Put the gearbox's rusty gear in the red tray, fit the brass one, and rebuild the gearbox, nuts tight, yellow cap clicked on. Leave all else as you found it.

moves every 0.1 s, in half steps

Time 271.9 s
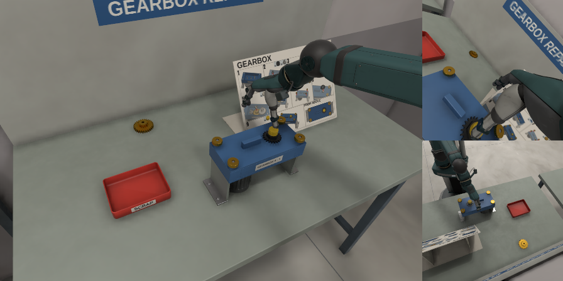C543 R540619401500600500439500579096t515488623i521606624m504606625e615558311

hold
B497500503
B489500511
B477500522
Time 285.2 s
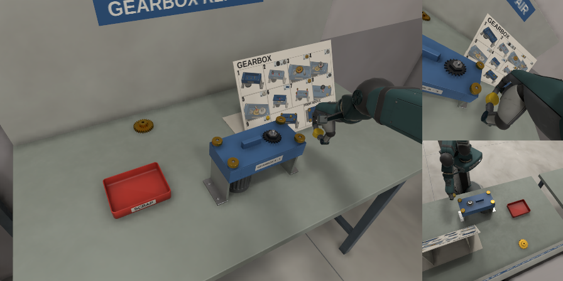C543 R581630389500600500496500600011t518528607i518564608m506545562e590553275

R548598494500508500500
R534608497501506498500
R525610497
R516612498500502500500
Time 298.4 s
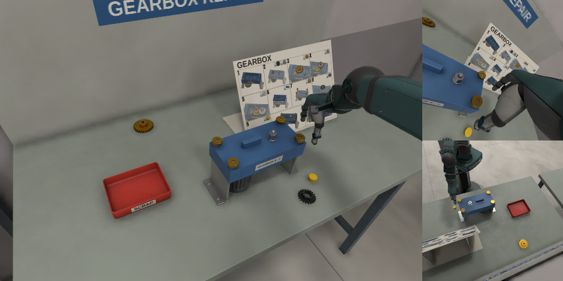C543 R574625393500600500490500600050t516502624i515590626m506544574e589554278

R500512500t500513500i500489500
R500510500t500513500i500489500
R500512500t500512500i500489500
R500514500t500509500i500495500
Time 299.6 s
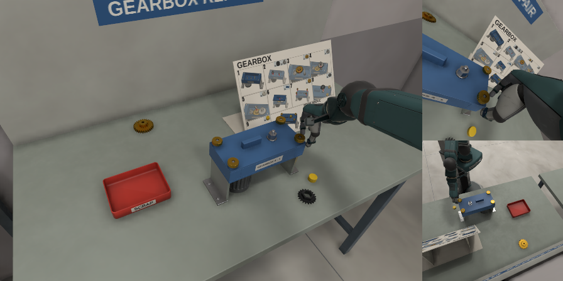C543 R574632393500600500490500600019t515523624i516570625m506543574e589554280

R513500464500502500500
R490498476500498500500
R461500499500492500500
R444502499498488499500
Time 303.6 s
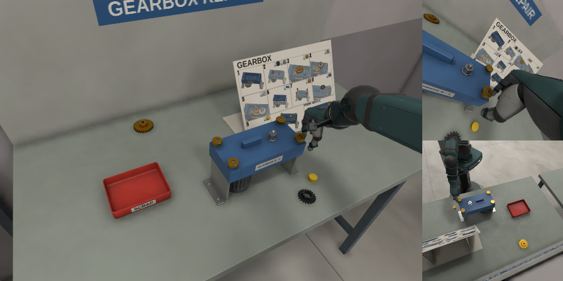C543 R572632389500600501489499599022t514523625i514576626m506544575e589553276

R439500490498488499500i502495500
R455498520500492500500i502490500
R478500563500498500500i501492499
R512504548500504500500i500498500
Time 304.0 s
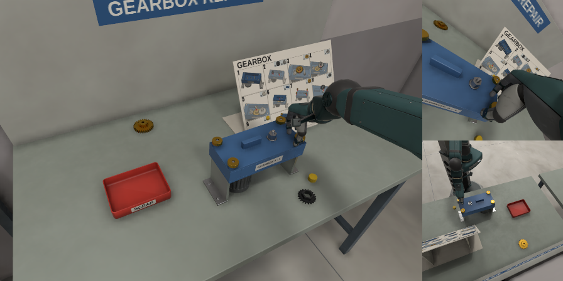C543 R564632394500600500483500599019t515523624i515570626m506544575e586556283

R542500509500508500500i500501500
R556496500502510501500
R556500510502510501500t494502500
R540500477500506500500t493508499
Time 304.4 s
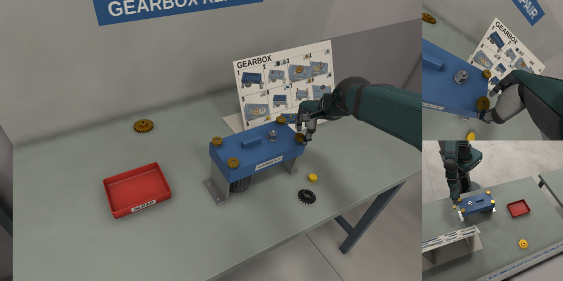C543 R573632396500600500490500599026t517517625i516571626m506544575e588556283

R517498438t495508499
R486496449500496500500t498502500
R460500488500492500500t501500500
R444504499498488499500
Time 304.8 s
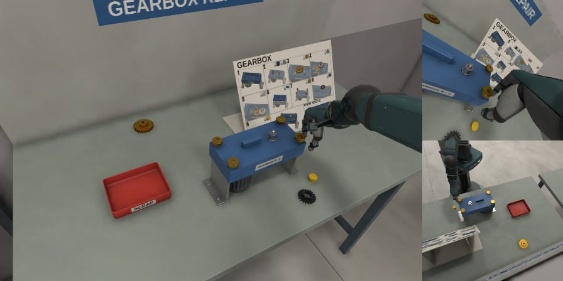C543 R573632389500600501489499599022t514523624i513576626m506544575e589553276

R438502483498488499500t501499500
R458500481500492500500i502489499
Ri501489499
Ri500498500
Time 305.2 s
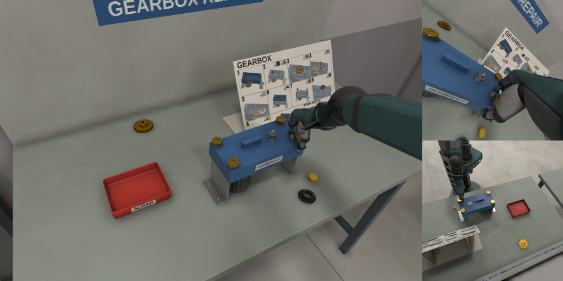C543 R565632386500600501483499599019t515522624i515570625m506544575e587553275

Ri500501500
hold
hold
R494500541
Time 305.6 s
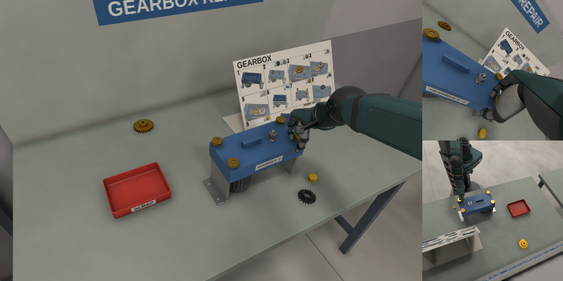C543 R564632387500600500483500598020t515522624i515571625m506544575e587553275

R494500573500502500500
R517504553500506500500
R544500509500508500500
R558496500502510501500
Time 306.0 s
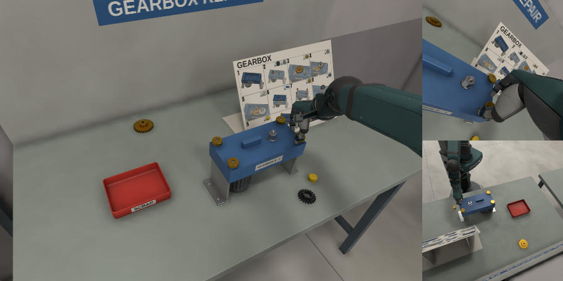C543 R568632395500600500487500599024t522518625i515571625m506544575e587556283

R558500511502510501500t494502500
R541500478500506500500t493508499
R518498436t496507499
R487496447501496498500t499502499
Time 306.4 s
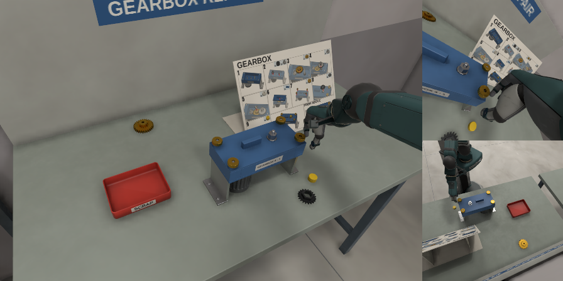C543 R575632390500600500491500600020t514523624i515571625m506544575e589553277

R459500489500490500500t501500500
R444504500498488499500
R437502491498488499500
R453500520500492500500i502490499
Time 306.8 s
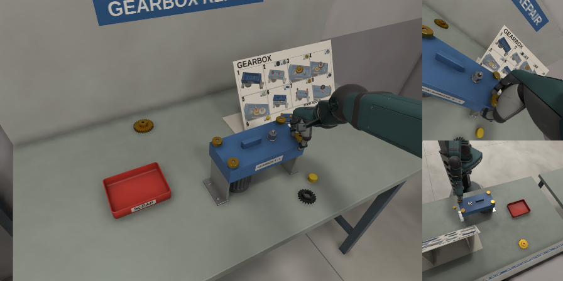C543 R565632388500600500483500599021t515523624i515574626m506544575e588553276

R478500563i501491499
R512504550500504500500i500498500
R541500511500510500500i500501500
R556496500502512501500
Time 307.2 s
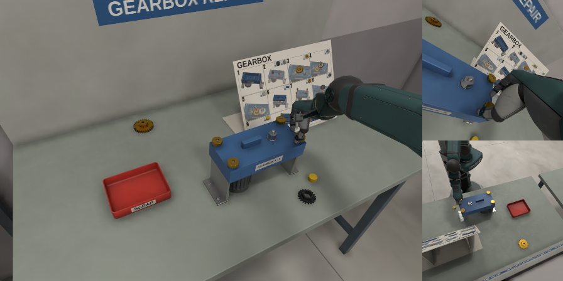C543 R569632395500600500487500599024t523518625i515570625m506544575e587556283

R556498510500510500500t494502500
R539500479500506500500t493508499
R517500438t495508499
R487496447503496499500t498502499
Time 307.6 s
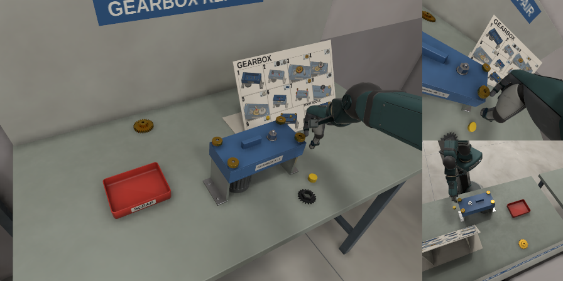C543 R575631388500600500491499600019t514523624i515571625m506544575e589553277

R460498488500490500500
R444504499498488499500t501499500
R437502489498488499500i502495500
R453500520i502490500
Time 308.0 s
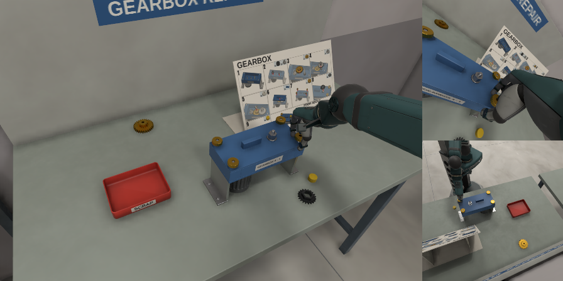C543 R566632388500600500484500599023t515523624i515577626m506544575e588553276

R478500563i501491499
R514504551500504500500i500498500
R541500511500508500500i500501500
R556496500502510501500
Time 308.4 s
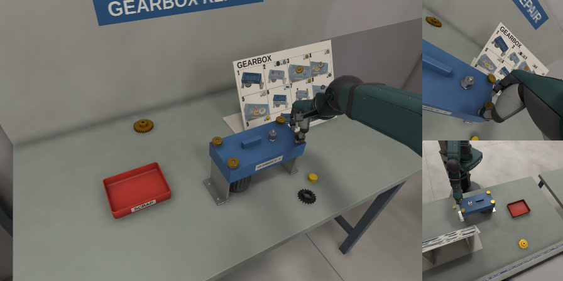C543 R567632395500600500486500599022t522520625i515570625m506544575e587556283

R557500508502510501500t494502500
R540500477500506500500t493508499
R517500438t496507499
R486496449500496500500t499502500
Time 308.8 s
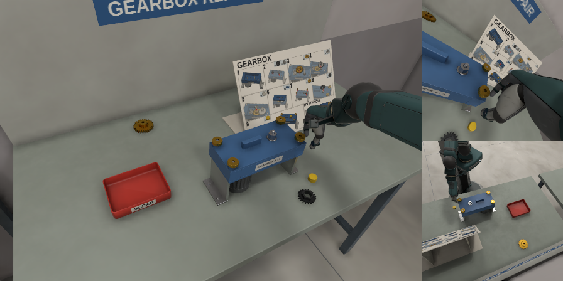C543 R575632390500600500491500600020t514523624i516571625m506544575e589553277

R460500488500492500500
R444504499498488499500t501499500
R437502491498488499500
R452500521500492500500i503489499
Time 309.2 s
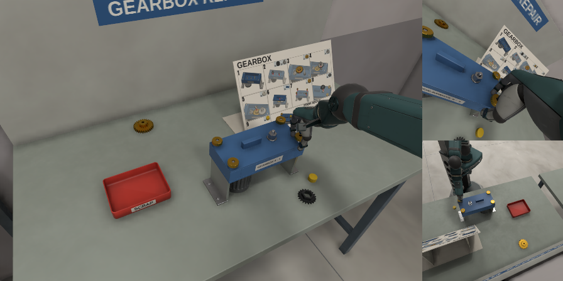C543 R565631388500600500484500599021t515522624i515574626m506544575e588553276

R478498563i501490499
R514502551500504500500i500498500
R540500512500508500500i499501500
R555498503502510501500
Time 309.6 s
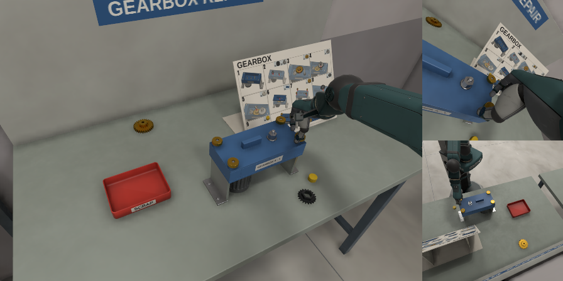C543 R568631395500600500487500599025t523517625i515570625m506544575e587556283

R556500510500510500500t494503500
R540500477500506500500t493509499
R518500436t496509499
R486496449502496501500t498502500
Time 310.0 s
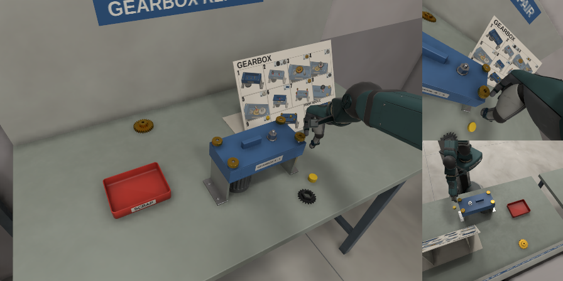C543 R575631388500600500491500600018t514524624i515571625m506544575e589553277

R460500488500492500500t500499500
R446504499498488499500
R442502489498488499500t501499500i502494500
R457502519i502491500
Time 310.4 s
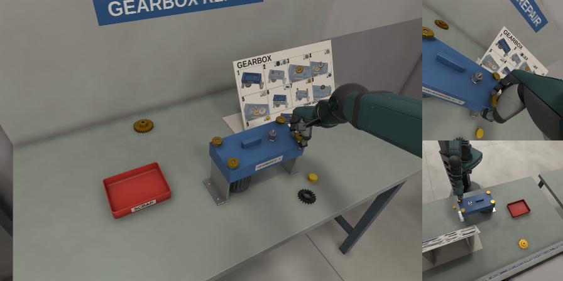C543 R566631388500600500484500599022t514522624i515576626m506544575e588553276

R483502562i501492500
R512504550500504500500i500498500
R539500510500508500500i500501500
R554496501502510501500
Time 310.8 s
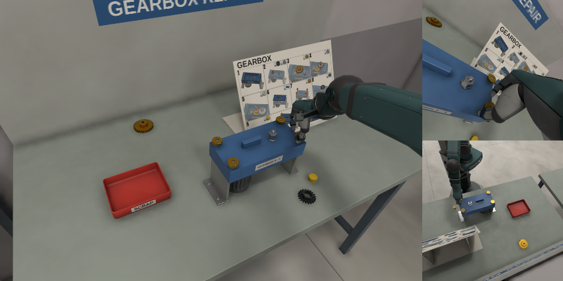C543 R567631395500600500486500599023t521519625i516570626m506544575e587556283

R555500514502510501500
R531502498500506500500t496508499
R506500470500500500500t499503500i500503500
R483496469500496500500t500499500
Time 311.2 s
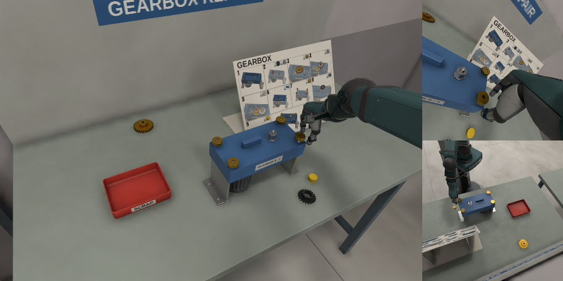C543 R573631393500600500490500599021t514522624i516572626m506544575e589555281

R467500484500492500500t501497500
R476502496
hold
R498498499
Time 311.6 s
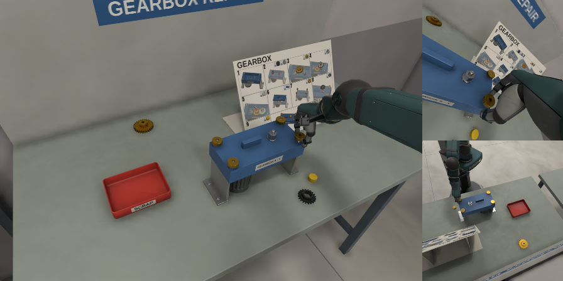C543 R570631392500600500487500599024t515519624i516574626m506544575e588554279

Rt501506500i500495500
hold
Rt500505500i499494500
Rt500504500i500494500
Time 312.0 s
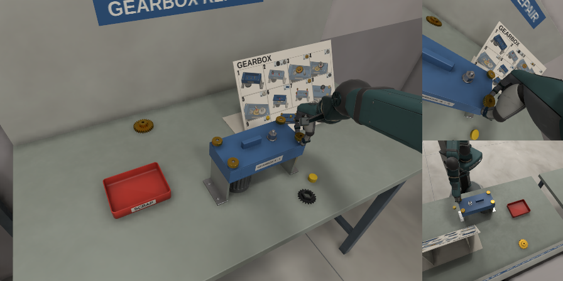C543 R569631392500600500487500599016t515525624i515569626m506544575e588554279

Rt500504500i500499500
Rt500504500
Rt500501500i500495499
Rt500504499i501490498m500500498
Rt500506498i501488497m500500497
Rm500500497
Ri501490498m500500497
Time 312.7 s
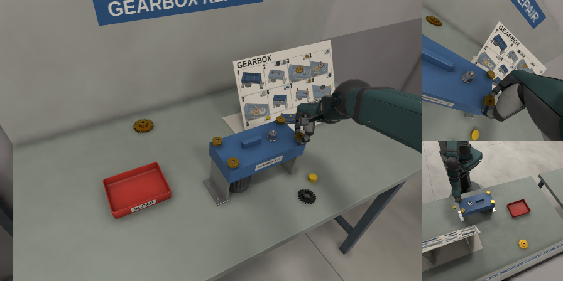C543 R569631392500600500487500599013t515527624i515567626m507544572e588554279

Rm500500497
R501496498t501507499m500500497
R501494498m500500497
R500492500
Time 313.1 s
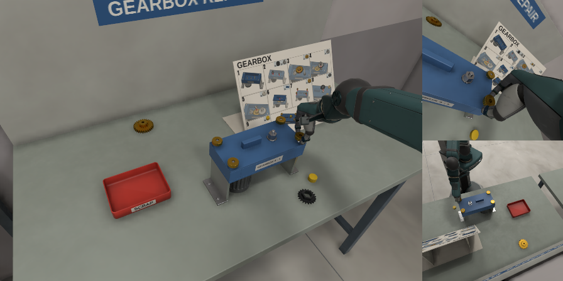C543 R569631392500600500487500599013t515527624i515567626m507544568e588554279

R500492500m500500497
R500482500
R503472499t500507498m500500497
R519476497500504500500
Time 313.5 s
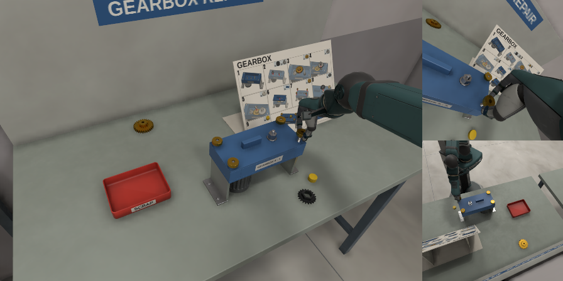C543 R570627392500600500487500599014t515526624i515566626m507544564e588554278

R540490497500508500500
R565516494500514500500i501492498m500501499
R586538492500516500500
R590556492500518500500
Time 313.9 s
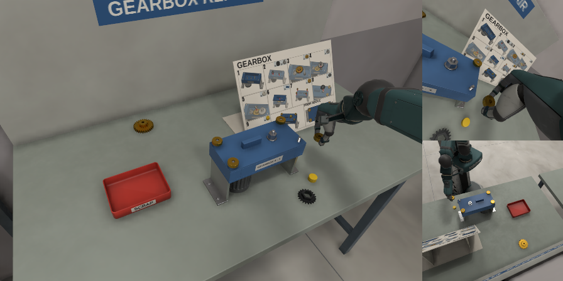C543 R585631390500600500498500600014t515526624i515566626m507545563e591553277

R586568492500518500500
R575582492500514500500
R561592493501512498500
R545600495500508500500
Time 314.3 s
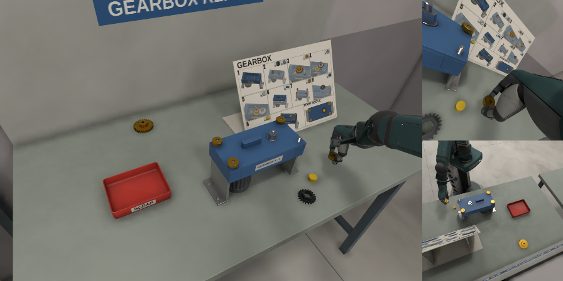C543 R597647389500600500507500600014t515526624i515566626m507545563e594555281

R529602497498504499500
R518588499
R509568499
R503548499502500501500
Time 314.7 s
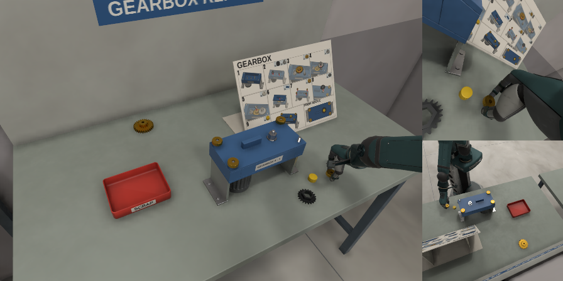C543 R602667389500600499509501600014t515526624i515566626m507545563e596559291

R503532499t500506499i501494499
R501516498t500502500i500498500
R501504498500500500500t500499500i500501500
Rt500497500i500503500
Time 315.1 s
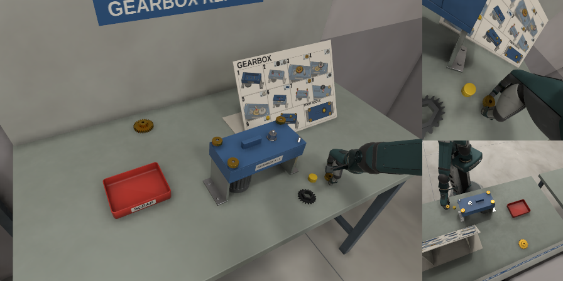C543 R602670389500600500510500600016t515525625i515567626m507545563e596561293

Rt500495500i500505500
Rt500493500i500508500m500499505
Rt500496500i500505500m500498507
Rm500499507
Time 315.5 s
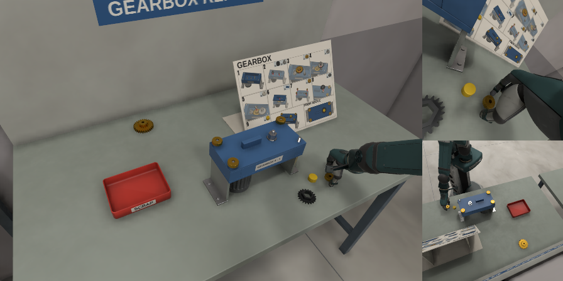C543 R602670389500600500510500600025t515519624i515574626m507543567e596561293

Ri500500499m499500506
hold
hold
Rm500500501
Rm500500501
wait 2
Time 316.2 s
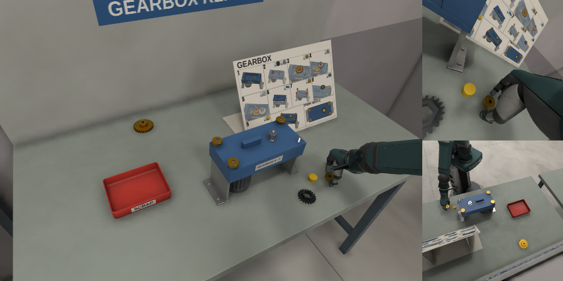C543 R602670389500600500510500600025t515519624i515574625m506543574e596561293

R500480500
R497456501
R489428506500498500500
R479410515500496500500
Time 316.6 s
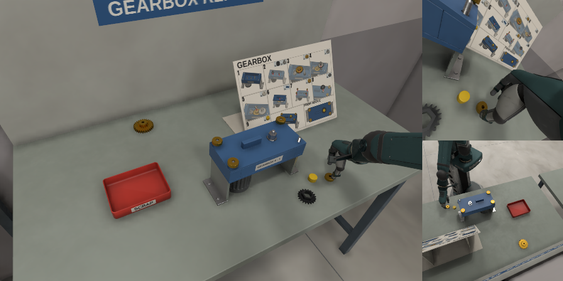C543 R601662389500600500509500600025t515519624i515575625m506543574e595558288

R461406525500492500500
R446410532500488500500t500503500i500497500
R434422540500486500500t501505499i501497500
R427430546500486500500t500503500i500497500
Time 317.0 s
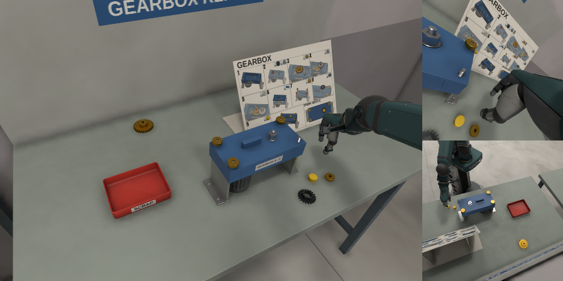C543 R588641397500600500500500600021t515522624i515572625m506543574e592556285

R419438549500486500500t500503500i500498500
R415442549500486500500t500499500i500501500
R413448548500486500500t500503500i500496500
R416458547500486500500t500499500i500499500
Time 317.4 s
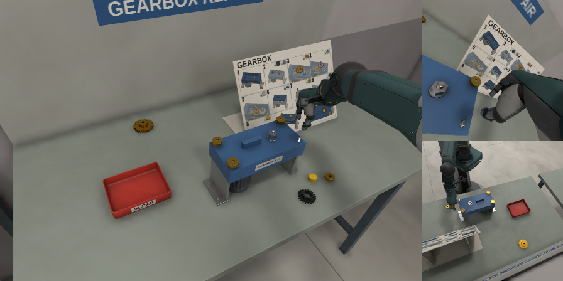C543 R571629408500600500489501599018t515524624i515571625m506543574e588560292

R435482536502490501500
R459504522502494501500
R478522511
R492532503
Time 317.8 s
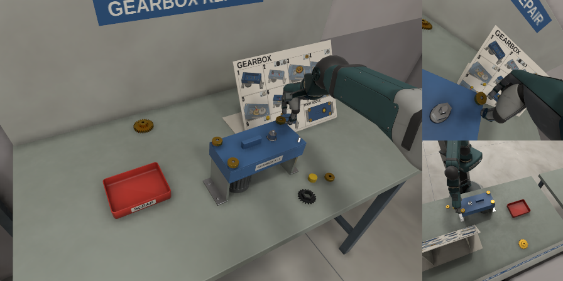C543 R563630412500600500485500599020t515522624i515571625m506543574e585564298

R498524499
hold
hold
hold
R510500480500502500500
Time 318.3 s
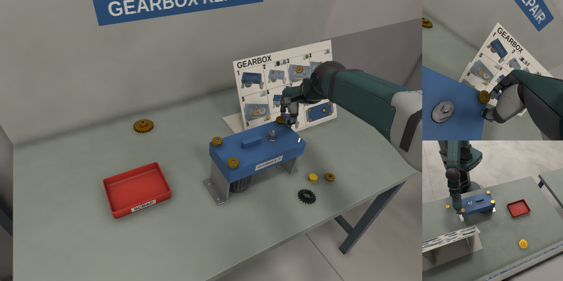C543 R563632412500600500485500599020t515522624i515571625m506543574e585564298

R515500463
R491500475500498500500
R460500497500492500500
R443502496498490499500
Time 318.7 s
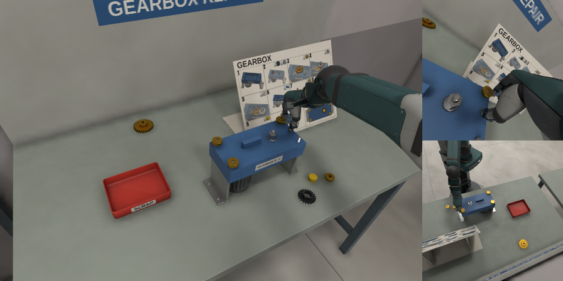C543 R563632408500600501484499599023t515522624i513576626m506543574e585562294

R438502487498490499500
R453500520i502488499
R475498561i501490499
R509502551500502500500i500498500
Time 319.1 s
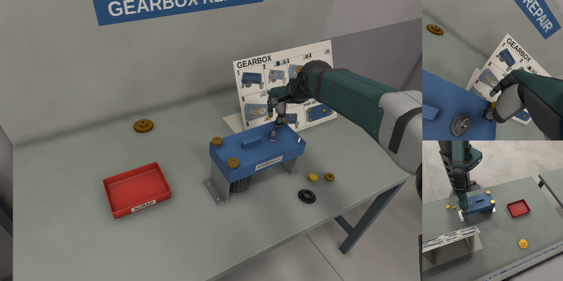C543 R553632413500600500479500598019t515522624i515570625m506543574e581566300

R540500514500506500500i500501500
R555496503502510501500
R556500510502510501500t494502500i500501500
R543502479t494508499
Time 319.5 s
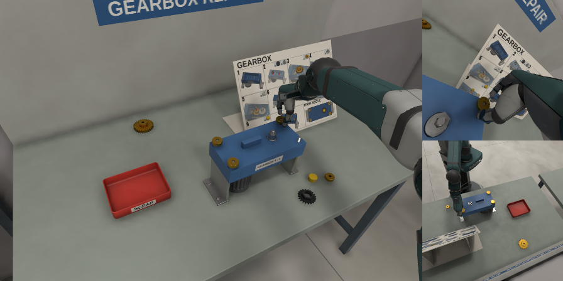C543 R563632416500600500485500599026t518516625i515571625m506543574e584567301

R520500437t495509499
R487496447500496500500t498502500
R459498485498492499500
R443504496498490499500t501499500
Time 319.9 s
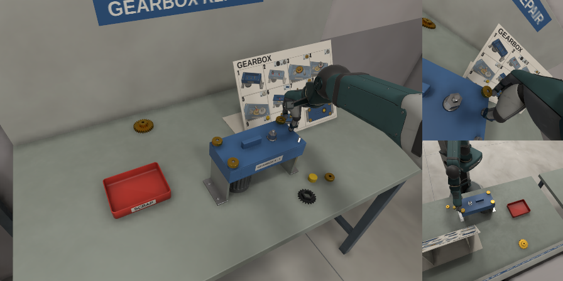C543 R564632407500600501485499599020t514523624i514574625m506543574e585562294

R434502486498488499500t501499500i502494500
R452500517i503488500
R477500560500498500500i501490499
R512504550500504500500i500498500
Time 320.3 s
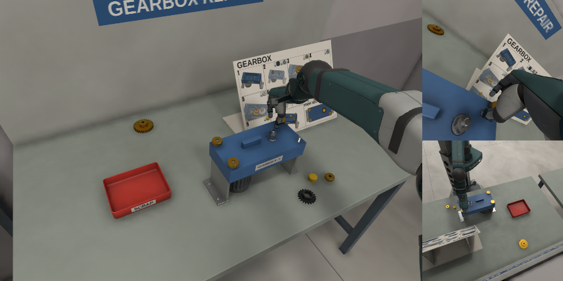C543 R553632413500600500479500598019t515522624i516570625m506543574e581566300

R540500514502508501500i499501500
R554494505502510501500i499502500
R556498512500508500500
R541502480500506500500t494507499
